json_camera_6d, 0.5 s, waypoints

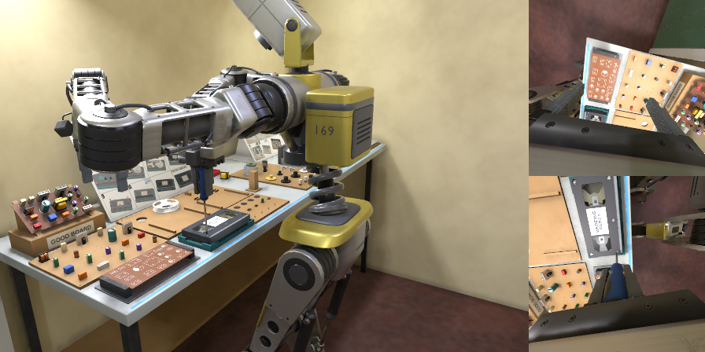R -158 36 1031, 3 95 30, 90 11 -42, 25. L -351 12 870, 2 95 30, -84 -14 52, 110. Base. Camera 1304, -2 -95 -30
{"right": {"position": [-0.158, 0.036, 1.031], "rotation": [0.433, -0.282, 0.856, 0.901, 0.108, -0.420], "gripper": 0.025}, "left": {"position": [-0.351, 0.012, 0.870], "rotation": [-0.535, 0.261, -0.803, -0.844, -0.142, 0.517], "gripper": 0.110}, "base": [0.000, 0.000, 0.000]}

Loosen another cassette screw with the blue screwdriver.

{"right": {"position": [-0.159, 0.029, 1.030], "rotation": [0.890, -0.152, 0.430, 0.455, 0.256, -0.853], "gripper": 0.000}, "left": {"position": [-0.351, 0.012, 0.870], "rotation": [-0.535, 0.261, -0.803, -0.844, -0.141, 0.517], "gripper": 0.110}, "base": [0.000, 0.000, 0.000]}
